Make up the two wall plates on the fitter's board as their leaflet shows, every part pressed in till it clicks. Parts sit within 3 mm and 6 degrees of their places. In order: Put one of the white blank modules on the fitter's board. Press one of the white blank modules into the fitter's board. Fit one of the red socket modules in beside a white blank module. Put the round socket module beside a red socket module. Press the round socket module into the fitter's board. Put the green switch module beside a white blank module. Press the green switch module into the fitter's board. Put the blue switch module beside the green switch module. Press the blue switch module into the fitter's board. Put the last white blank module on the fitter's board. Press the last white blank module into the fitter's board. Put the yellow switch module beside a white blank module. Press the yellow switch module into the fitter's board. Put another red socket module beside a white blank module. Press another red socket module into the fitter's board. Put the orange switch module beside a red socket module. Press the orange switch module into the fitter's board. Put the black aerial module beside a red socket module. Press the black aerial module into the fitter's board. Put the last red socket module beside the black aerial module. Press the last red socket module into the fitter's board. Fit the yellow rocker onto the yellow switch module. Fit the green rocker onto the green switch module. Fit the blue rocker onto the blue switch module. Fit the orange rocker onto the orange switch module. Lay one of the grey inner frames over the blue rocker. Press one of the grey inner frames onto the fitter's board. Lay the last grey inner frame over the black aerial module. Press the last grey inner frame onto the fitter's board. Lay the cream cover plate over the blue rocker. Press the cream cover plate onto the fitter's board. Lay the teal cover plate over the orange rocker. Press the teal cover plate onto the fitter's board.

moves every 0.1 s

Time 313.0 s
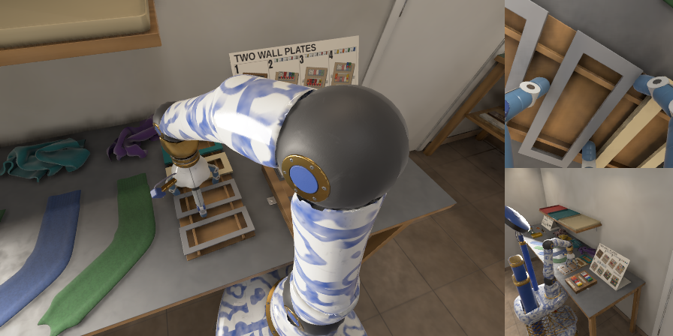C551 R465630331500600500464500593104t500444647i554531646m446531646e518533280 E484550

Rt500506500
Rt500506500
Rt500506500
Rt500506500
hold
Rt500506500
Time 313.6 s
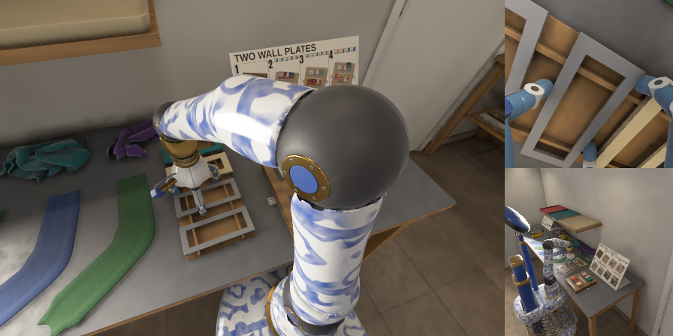C551 R465630331500600500464500593102t500448647i554533646m446533646e518533280 E484550

hold
hold
R500492500
R500484500
R500482499
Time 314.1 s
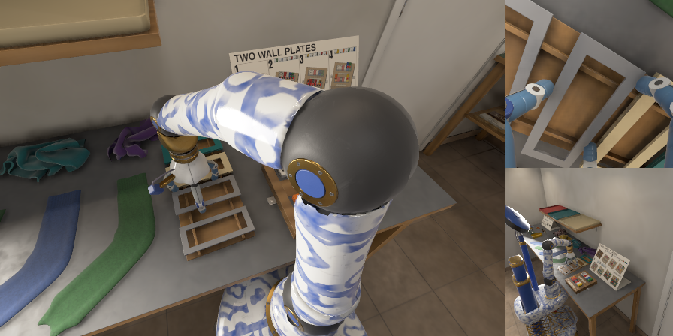C551 R465626332500600500464500593102t500449647i554533646m446533646e519532279 E484550

R500485499
R500491500
hold
hold
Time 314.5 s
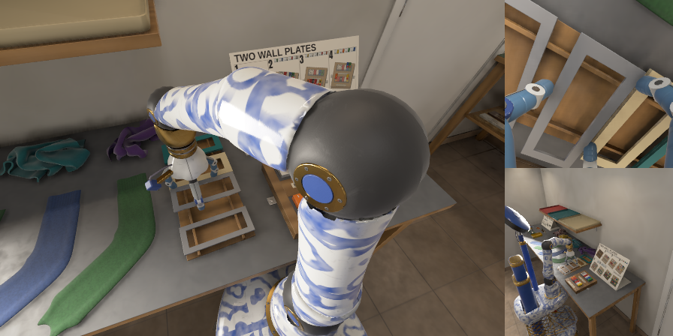C551 R465623331500600500464500593102t500449647i554533646m446533646e520532278 E484550

hold
R510496504500500499500
R520492508499501499500
R531488512498501499500
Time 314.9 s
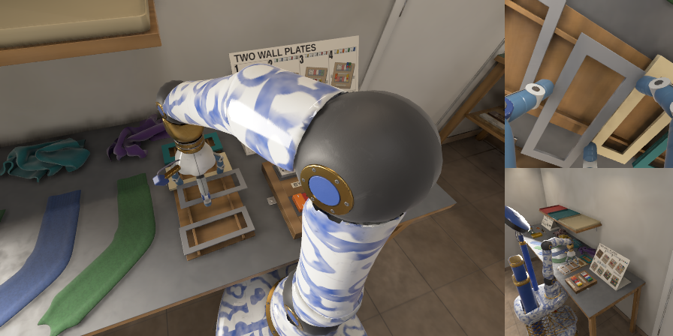C551 R471621334500600499465501594102t500449647i554533646m446533646e521532277 E484550

R537486516498501498500
R541486517498501498500
R544488518497501498500
R545490518497501498500
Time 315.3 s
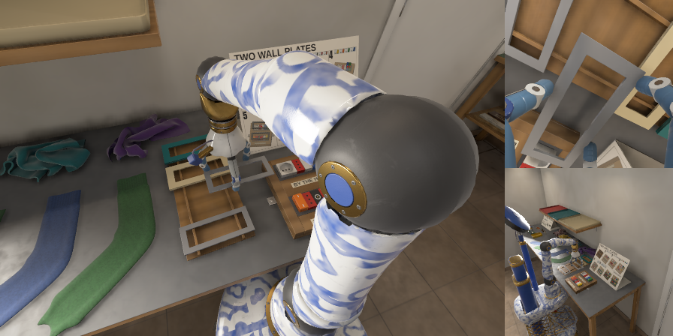C551 R489615341502600495466505594102t500449647i554533646m446533646e525531275 E484550

R545492519497501498500
R545495518497501498500
R546499518497501498500
R546502517497501498500
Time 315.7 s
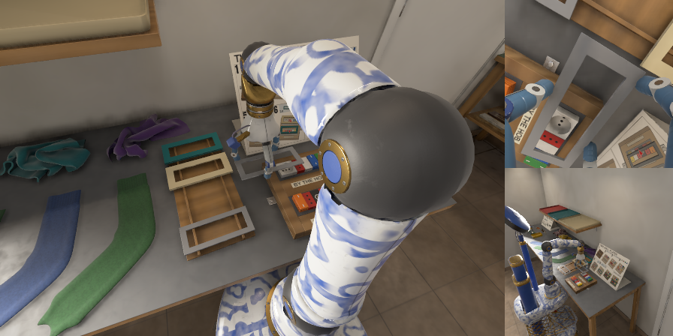C551 R509613349503599490468510594102t500449647i554533646m446533646e526532278 E484550

R546503517497501499500
R543506515497501499500
R539508512497501499500
R531508508497500500500
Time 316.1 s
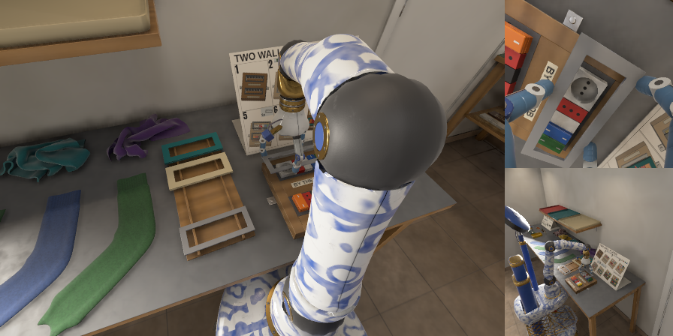C551 R527616355503599485469515594102t500449647i554533646m446533646e526533284 E484550

R522506505498500500500
R511503503499500500500
hold
hold
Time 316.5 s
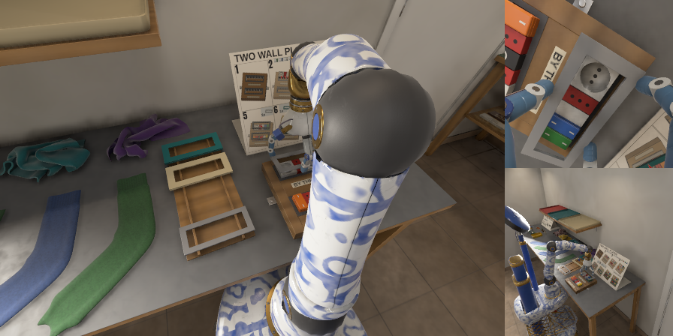C551 R531617356503599483469517593102t500449647i554533646m446533646e527533288 E484550

hold
R500502500
R500505500499500499500
R500506500
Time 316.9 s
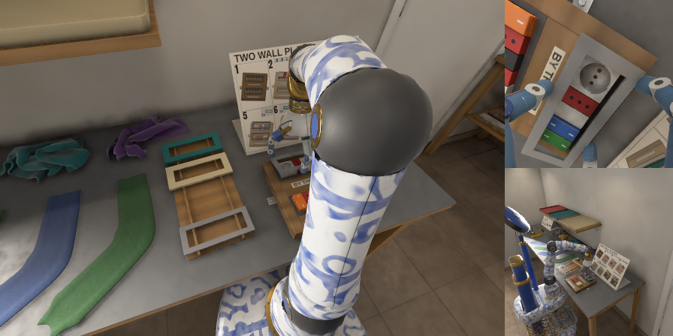C551 R531619356504598483469518593102t500449647i554533646m446533646e526533288 E484550

R499505500
R500503499
R500502500
R499501500
